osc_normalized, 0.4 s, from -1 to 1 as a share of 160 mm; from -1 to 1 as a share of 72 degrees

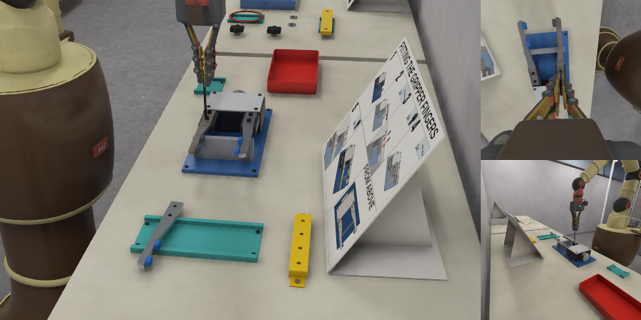R 458 39 174, -2 8 -100, -98 -19 0, 4. Base. Camera 984 -1097 691, -32 80 -50, 93 36 -1

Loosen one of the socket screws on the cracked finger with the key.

[0.012, 0.005, 0.008, 0.000, 0.000, 0.000, 1.00, 0.000, 0.000, 0.000]
